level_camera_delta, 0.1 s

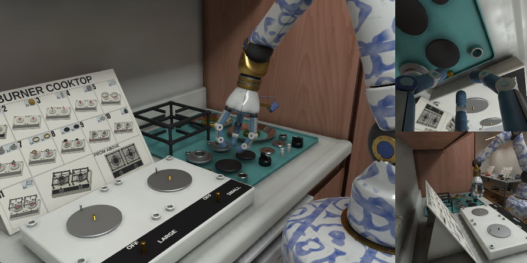R 85 376 874, -24 96 -14, -17 -18 -97, 39, tips 0 -34 147, 20 12 147, -21 12 147. Base. Camera 472, -1 36 93, 100 2 0

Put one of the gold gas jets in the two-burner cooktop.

R463512505501487506489t500509499i497498499m504498499
